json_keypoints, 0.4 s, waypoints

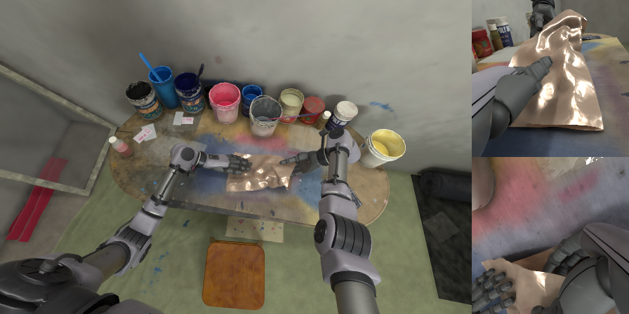R 553 -14 569, -58 81 -9, 25 7 -97, 41, tips 15 21 124, 23 76 125, 5 79 125, -13 72 122, -34 73 110. L 430 157 497, -21 -49 -85, -70 68 -22, 28, tips 56 -104 74, 30 -141 100, 5 -154 102, -20 -145 98, -44 -122 85. Base. Camera 215 26 1248, 38 18 -91, 42 -91 0
{"right": {"points": [622.9, -110.9, 580.0, 545.7, -15.9, 598.4, 560.9, -11.8, 539.1], "thumb": [15.0, 21.3, 124.3], "index": [23.2, 76.4, 125.2], "middle": [5.0, 78.8, 125.0], "ring": [-13.0, 72.4, 121.7], "little": [-33.6, 73.4, 109.6]}, "left": {"points": [455.1, 215.8, 598.7, 413.5, 173.4, 491.7, 447.3, 140.6, 502.4], "thumb": [56.1, -104.0, 74.1], "index": [30.0, -140.7, 100.3], "middle": [5.0, -153.8, 101.5], "ring": [-20.1, -144.7, 97.5], "little": [-44.2, -121.8, 85.0]}, "base": [0.0, 0.0, 0.000]}

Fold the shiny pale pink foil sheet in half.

{"right": {"points": [622.1, -111.5, 582.4, 544.7, -16.5, 601.1, 560.2, -12.4, 541.2], "thumb": [14.9, 20.9, 124.3], "index": [23.4, 76.8, 125.3], "middle": [5.0, 78.7, 125.0], "ring": [-13.4, 73.0, 121.7], "little": [-33.8, 73.1, 109.6]}, "left": {"points": [438.9, 214.0, 595.9, 399.2, 170.1, 488.7, 434.4, 138.6, 499.6], "thumb": [56.0, -104.0, 74.1], "index": [30.1, -143.8, 96.1], "middle": [5.0, -153.7, 101.6], "ring": [-20.1, -144.2, 98.0], "little": [-44.3, -122.0, 84.6]}, "base": [0.2, 0.0, 0.000]}
